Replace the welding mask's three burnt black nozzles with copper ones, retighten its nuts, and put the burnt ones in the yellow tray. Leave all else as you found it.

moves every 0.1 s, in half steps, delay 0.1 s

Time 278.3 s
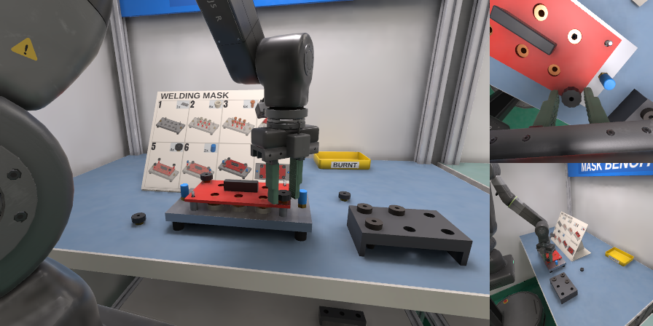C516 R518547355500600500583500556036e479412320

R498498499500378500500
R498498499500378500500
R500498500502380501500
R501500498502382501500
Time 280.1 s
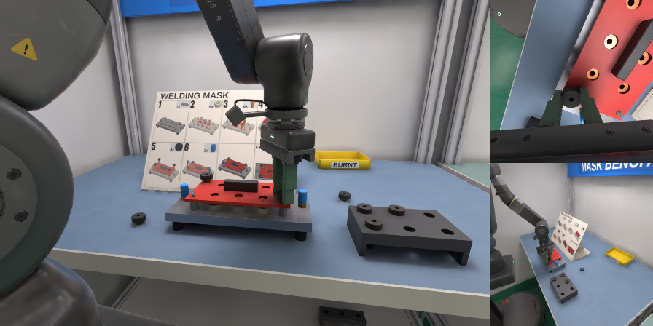C516 R518547355500600500476500597025e479412320

R499500497500612500500
R499500497500612500500
R499500497500612500500
R499500497500614500500
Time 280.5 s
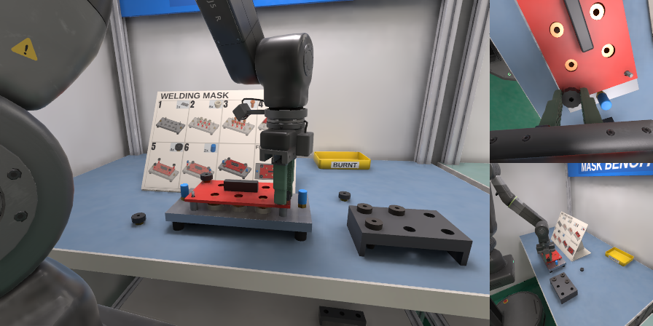C516 R518547355500600500555500584025e479412320

R499500497500614500500
R499500497500612500500
R499500497500612500500
R499500497500612500500
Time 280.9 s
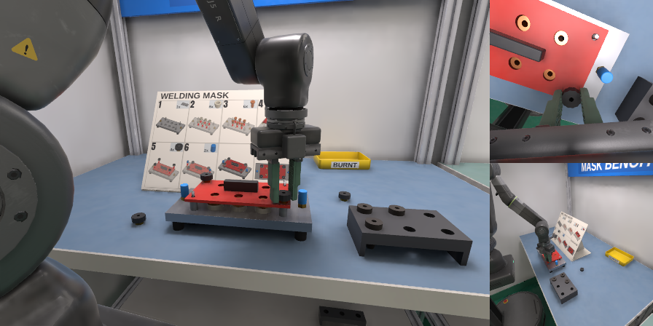C516 R518547355500600500599500516025e479412320

R499500497500614500500
R499500497500614500500
R499500497500612500500
R499500497500612500500
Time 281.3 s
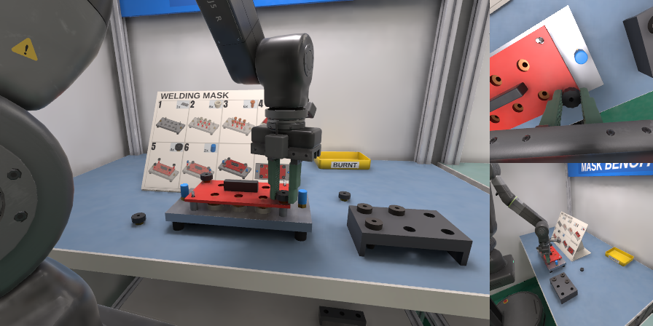C516 R518547355500600500578500438025e479412320

R499500497500612500500
R499500497500612500500
R499500497500612500500
R499500497500612500500
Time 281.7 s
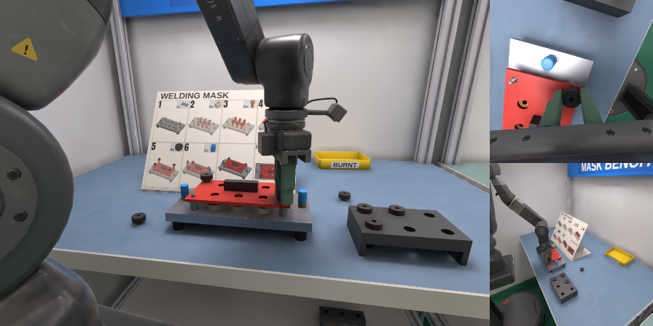C516 R518547355500600500518500402025e479412320

R499500497500610500500
R498500499500596500500
R498500499500576500500
R498500499500544500500
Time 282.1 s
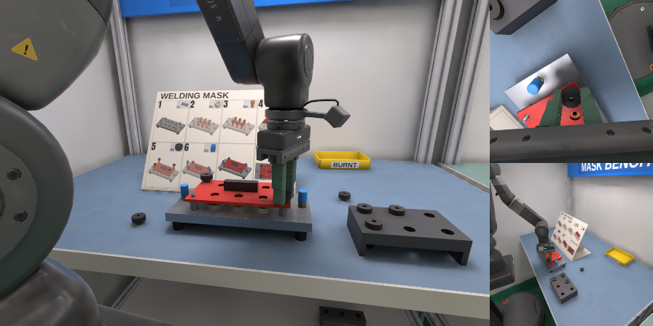C516 R518547355500600500442500419025e479412320

hold
hold
hold
R499498497500504500510
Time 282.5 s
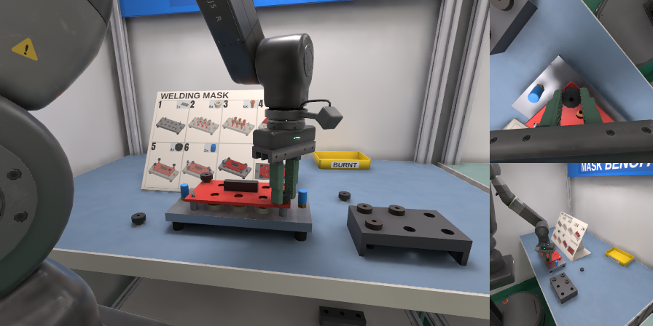C516 R518547355500600500423500436025e479412320

hold
hold
hold
hold
hold
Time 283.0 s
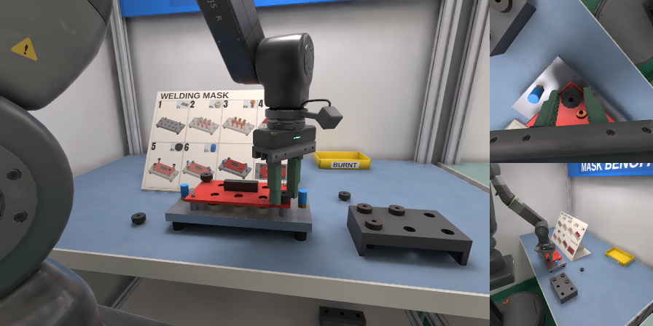C516 R518547355500600500422500437035e479412320

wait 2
R497484501500480500500
R490466501500456500500
R471456505500428500500
R448458507500404500500
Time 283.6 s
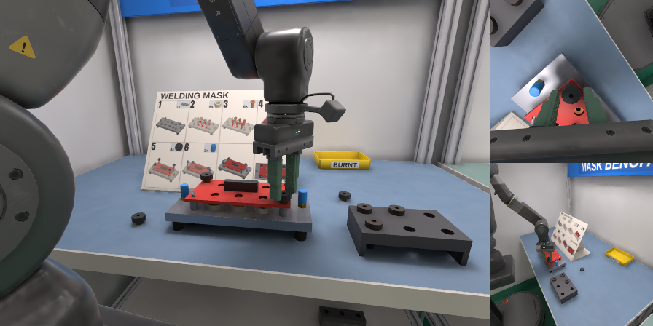C516 R518544355500600500433500426035e477411318

R421472511500392500500
R405488515500388500500
R397498517500388500500
R394500517501390503500
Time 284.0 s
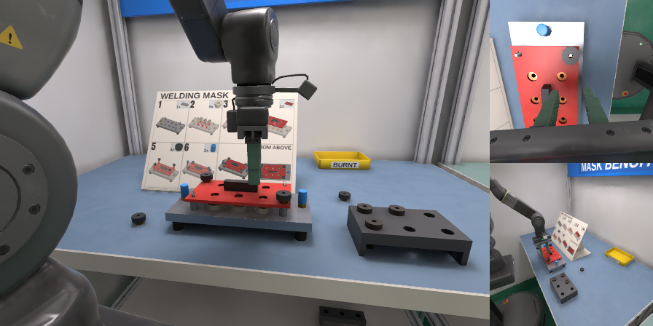C516 R503538358501600500502500400035e467407311

R394500517501390503500
R394500517499388502500
R394500517500388500500
R394500517499390502500
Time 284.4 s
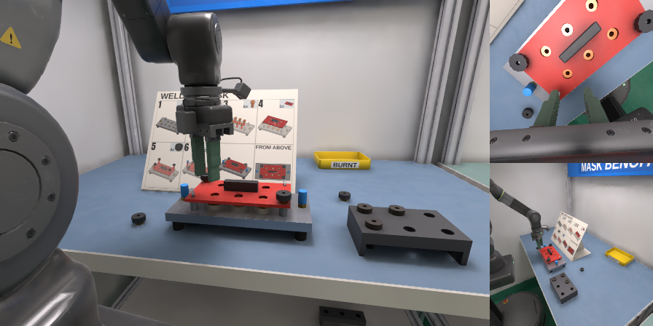C516 R480538362500600500575499433035e458406309

R394500517501390503500
R395504518501390503500
R404518517499398502500
R416538515499410502500
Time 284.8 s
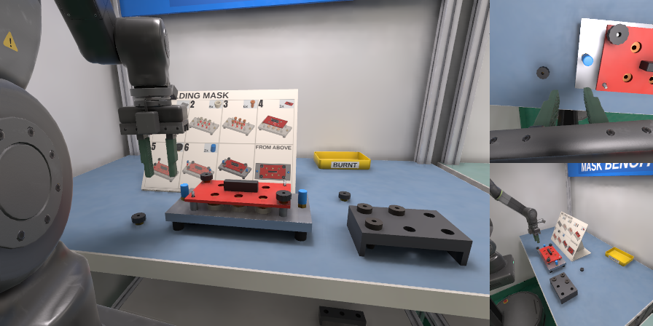C516 R461538365501600500600499499035e451406309

R444558509501440503500
R473570504502472501500
R493560500502492501500
R498538499
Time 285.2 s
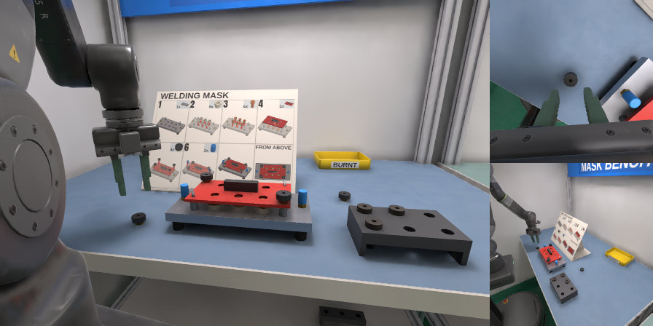C516 R445549368501600500585500552035e443411321

R501516498
R501506498500500500500
hold
hold
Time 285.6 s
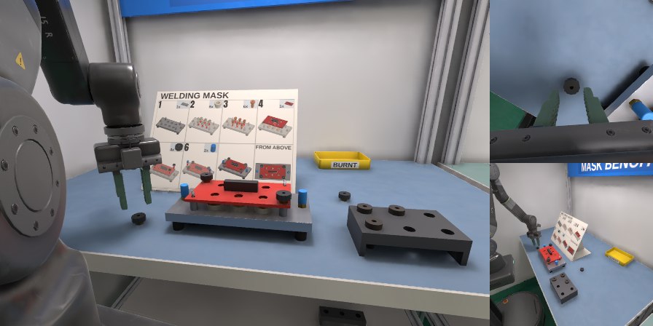C516 R445554368500600500585500553035e441413326

hold
hold
R502498501
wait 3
R501510498
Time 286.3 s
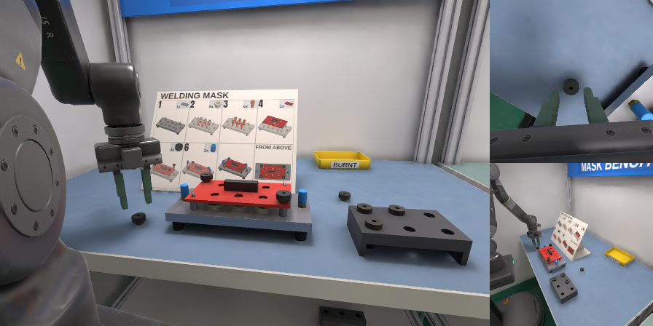C516 R445554368500600500585500553035e441413326

R501522498
R501532498
R501538498
R501532498
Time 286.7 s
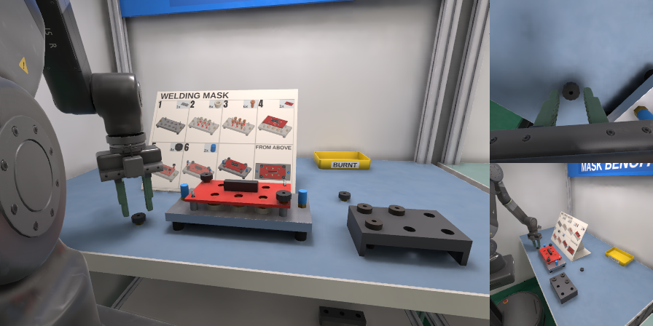C516 R445559368500600500585500553035e440415330

R501522498
hold
hold
hold
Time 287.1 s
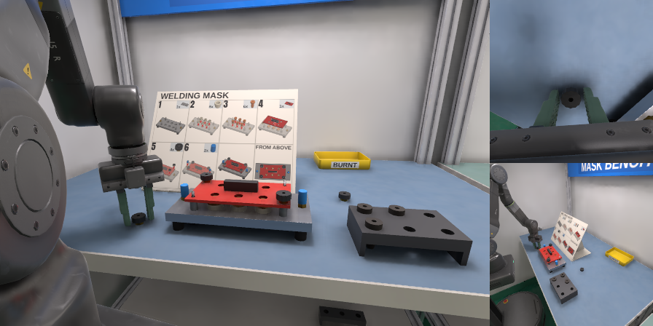C516 R445564368500600500585500553035e438418336

R501500498500500500465
hold
hold
hold
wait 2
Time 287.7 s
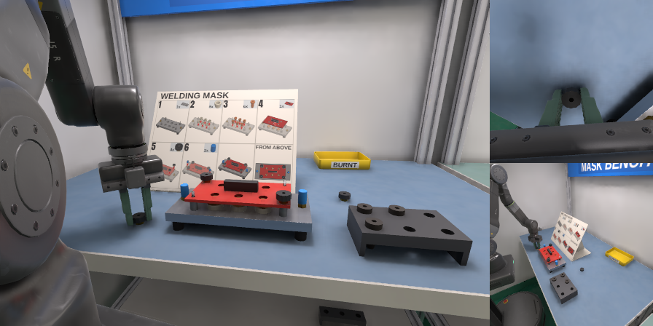C516 R445564368500600500585500553026e438419336

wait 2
R501482498500488500500
R501460498500472500500
R501426498500446500500
R504402498500424500500
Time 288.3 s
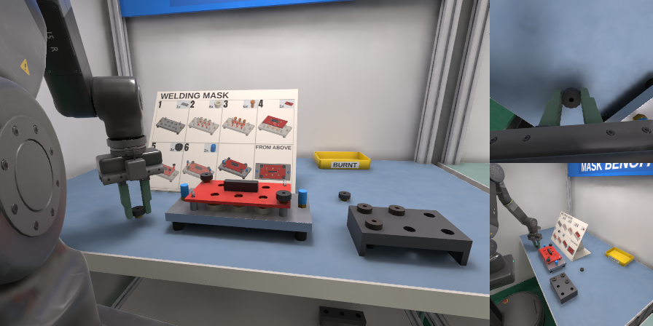C516 R445558368501600500576500565025e440416332

R525398495499406502500
R554414490499396502500
R588446485500396500500
R609478482501402498500
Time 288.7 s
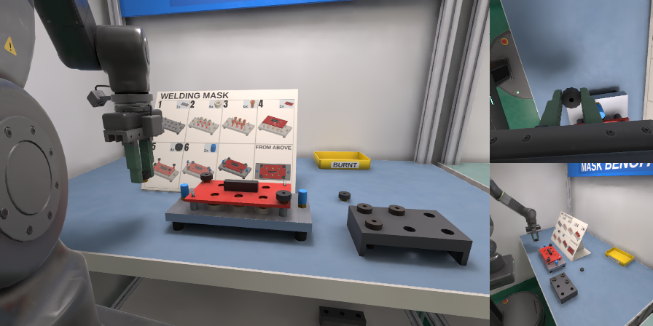C516 R453539367499600500516500599025e448407312

R609502482499416497500
R591512485499432497500
R559518490499456497500
R530522493500478500500
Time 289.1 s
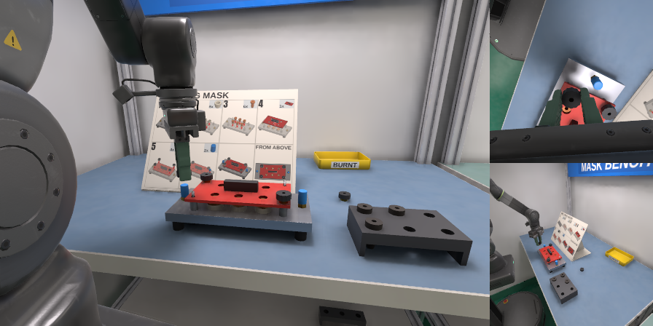C516 R473539363500600500460500592025e456406310

R509516497500492500500
hold
hold
hold
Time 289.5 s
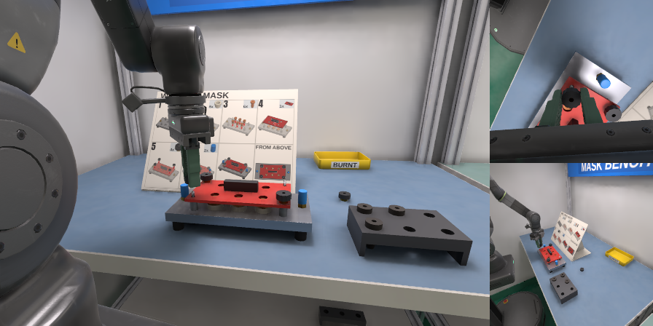C516 R475541363500600500455500589025e457407313

R501506498
R501512498
R500516500
R500516500
R500516500
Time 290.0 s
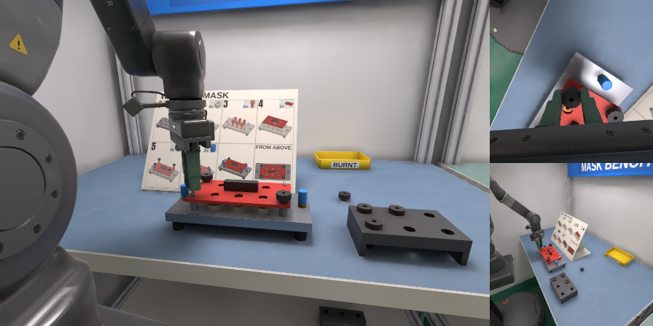C516 R476543363500600500455500589025e457408315

R501514498
hold
hold
R502502501500528500500
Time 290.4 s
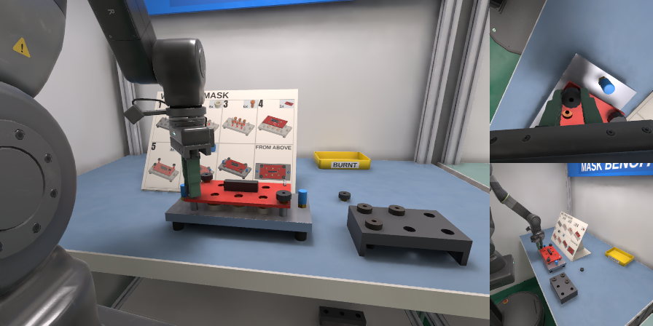C516 R475546363500600500455500589025e457409318

R502502501500560500500
R503502499501588498500
R503502499500606500500
R503502499500616500500
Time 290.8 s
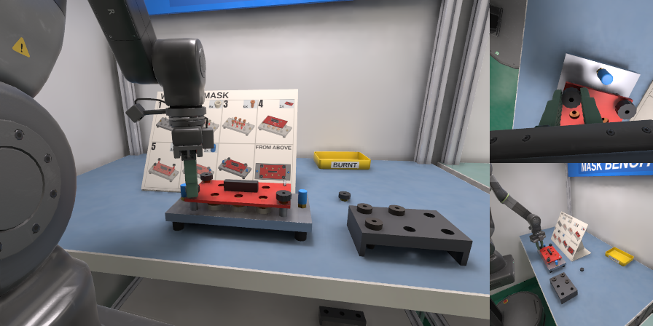C516 R475546363500600500491500600025e457409318

R503502499500618500500
R501502498500618500500
R501502498498618499500
R501502498500618500500
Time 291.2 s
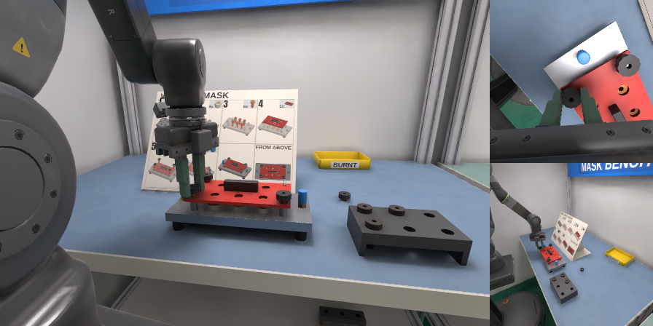C516 R475546363500600500569500572025e457409318

R501502498500618500500
R501502498500618500500
R501502498500618500500
R501500498500618500500
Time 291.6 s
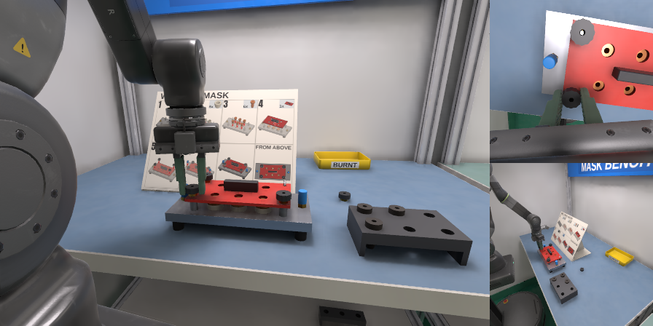C516 R475546363500600500600500495025e457409318

R501500498500618500500
R501500498500618500500
R501500498500618500500
R501500498500616500500
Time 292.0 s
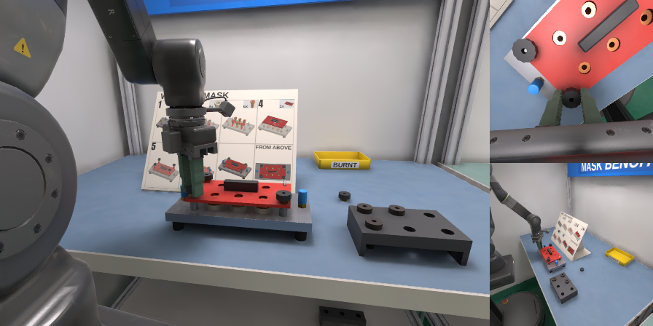C516 R476546363500600500561500421025e457409318

R500500500500616500500
R500500500500618500500
R500500500500618500500
R500500500500616500500
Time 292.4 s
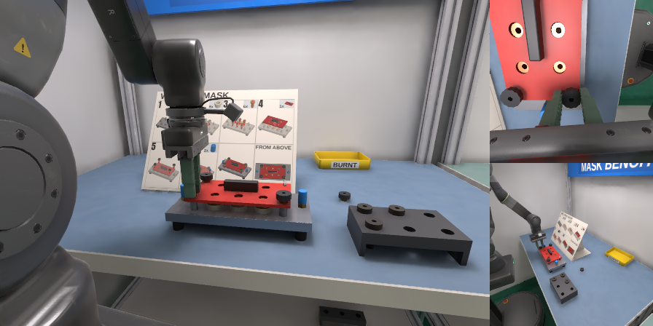C516 R476546363500600500479500402025e457409318

R500500500500612500500
R500500500500598500500
R500500500500576500510
R500500500500544500500
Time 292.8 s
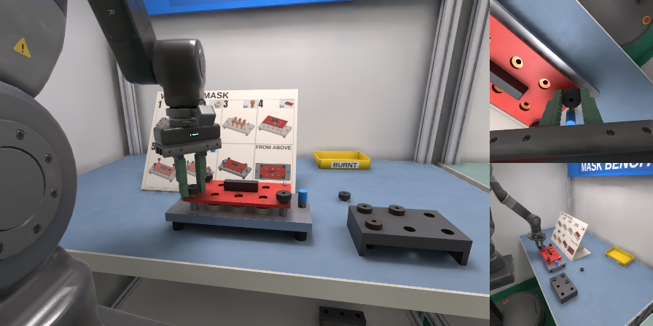C516 R476546363500600500415500447025e457409318

hold
hold
hold
R501500498
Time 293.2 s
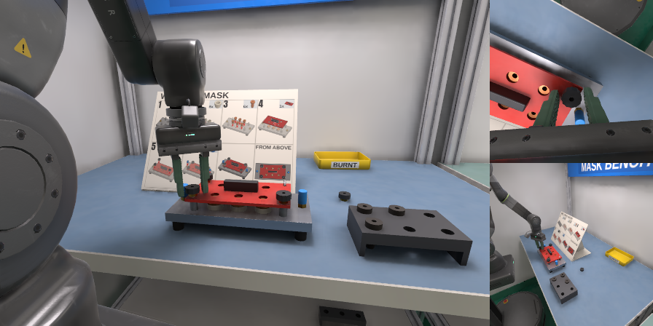C516 R476546363500600500407500464035e457409318

hold
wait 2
R498498499500470500500
R498498499500438500500
R501500498502408501500
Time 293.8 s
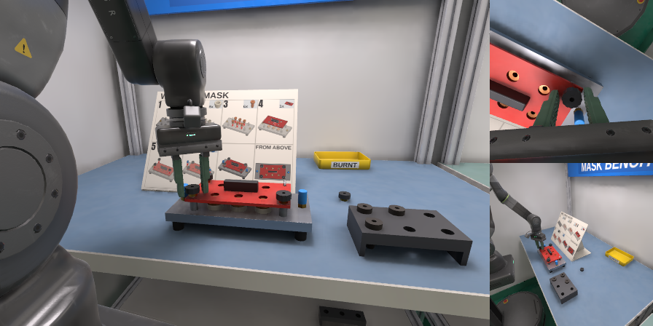C516 R476546363500600500410500457035e457409318

R501500498502390501500
R501500498500382500500
R499498497500380500500
R498498499500378500500
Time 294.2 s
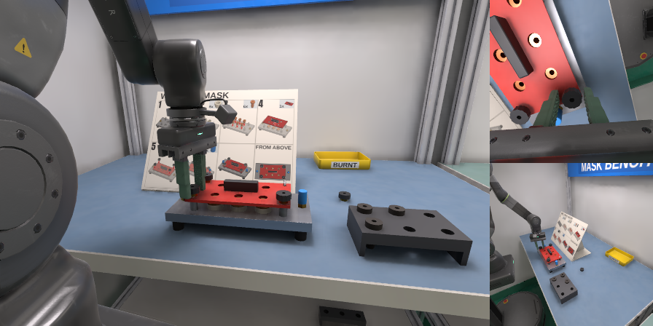C516 R476546363500600500464500407035e457409318

R500500500500378500500
R500500500500378500500
R501500498500380500500
R501498498500380500500
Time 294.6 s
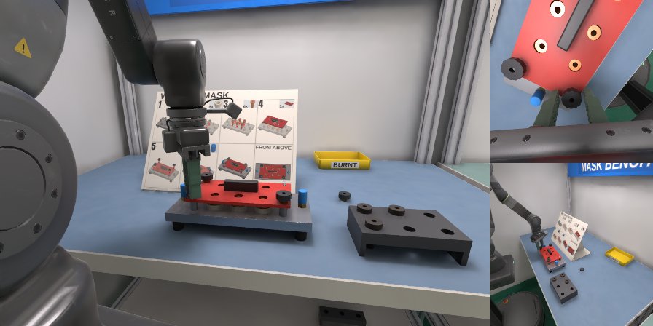C516 R476546363500600500551500414035e457409318

R501498498500378500500
R500498500500378500500
R498500499500380500500
R498500499500380500500
